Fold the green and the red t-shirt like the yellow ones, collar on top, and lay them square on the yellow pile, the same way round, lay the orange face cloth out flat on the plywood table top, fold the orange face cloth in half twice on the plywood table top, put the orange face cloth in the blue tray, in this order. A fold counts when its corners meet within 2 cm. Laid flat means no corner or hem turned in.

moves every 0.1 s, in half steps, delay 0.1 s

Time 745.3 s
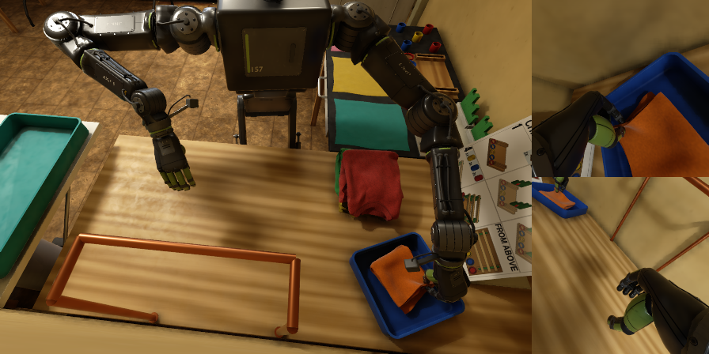C559 R445664351511599495533492406050t515514624i521579625m504580625r487580621l473582610e372602422 L611689280503598517457486589000t510460622i517446624m507455563r490457556l478459551e604620369

L507492505502496494500
L509496504502498494500
L509498504503498495500
L508502506503496495500
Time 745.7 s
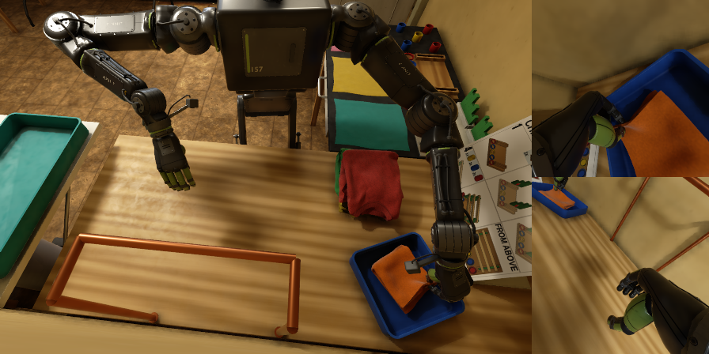C559 R445664351511599495533492406050t515514624i521579625m504580625r487580621l473582610e372602422 L612689281507598519454486588000t510460622i517446624m507455563r490457556l478459551e603620368

L507502505501496496500
L505502503501496498500
L503500502501498498500
hold
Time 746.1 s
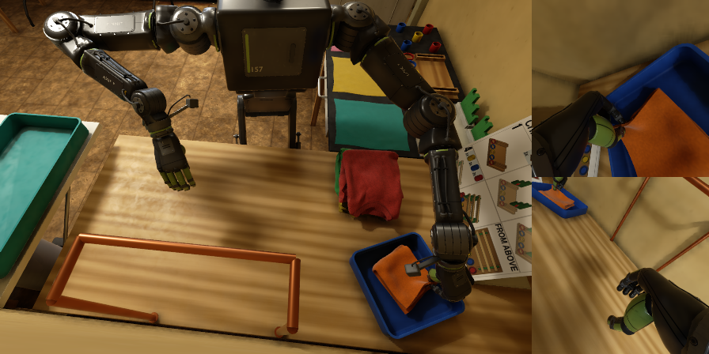C559 R445664351511599495533492406050t515514624i521579625m504580625r487580621l473582610e372602422 L614689281508597521452486586000t510460622i517446624m507455563r490457556l478459551e602620367

hold
L500498503
Lt508474488
L502498501t508481493i503518492m500500502r500501502l500501501
L502498497497500500500t506497499i500503498m500500504r500501504l501502505
L502498497t506507502i499493501m500501509r500504507
